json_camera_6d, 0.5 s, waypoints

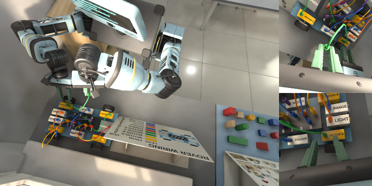R -378 20 749, -10 83 55, -99 -13 1, 34. L -216 -2 627, -28 50 82, -95 1 -32, 11. Base. Camera 1565, 5 -39 -92
{"right": {"position": [-0.378, 0.020, 0.749], "rotation": [-0.081, 0.544, -0.835, -0.992, -0.126, 0.013], "gripper": 0.034}, "left": {"position": [-0.216, -0.002, 0.627], "rotation": [0.171, 0.867, -0.468, -0.946, 0.012, -0.324], "gripper": 0.011}, "base": [0.000, 0.000, 0.000]}

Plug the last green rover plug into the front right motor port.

{"right": {"position": [-0.440, -0.058, 0.713], "rotation": [-0.080, 0.544, -0.835, -0.992, -0.126, 0.013], "gripper": 0.065}, "left": {"position": [-0.263, 0.003, 0.610], "rotation": [-0.015, 0.682, -0.731, -0.971, -0.184, -0.152], "gripper": 0.000}, "base": [0.000, 0.000, 0.000]}
